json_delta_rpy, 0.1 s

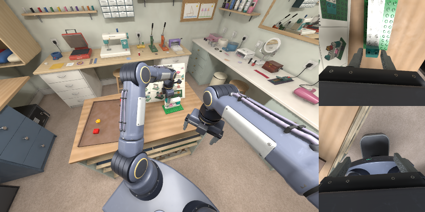R 307 28 263, 0 0 -100, 0 -100 0, 110. L 554 327 101, 0 0 -100, -61 -80 0, 45. Base. Camera 37 46 691, 54 37 -75, 57 -82 0

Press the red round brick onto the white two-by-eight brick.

{}
